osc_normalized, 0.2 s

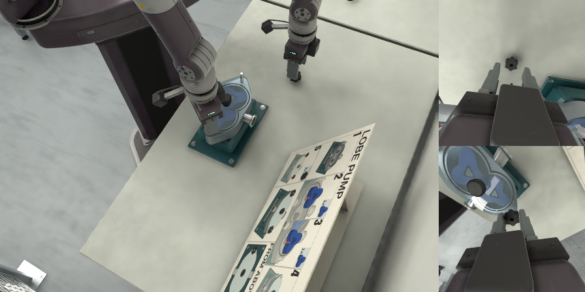R 371 76 149, 0 0 -100, 100 3 0, 32. L 253 375 57, 0 0 -100, 64 -77 0, 49. Base. Camera 852 -23 943, -46 11 -88, 38 92 -8

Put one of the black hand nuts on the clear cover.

[0.001, 0.000, -0.009, 0.000, 0.000, 0.000, 1.00, 0.000, 0.000, 0.000, 0.000, 0.000, 0.000, -0.05, 0.000, 0.000, 0.000]
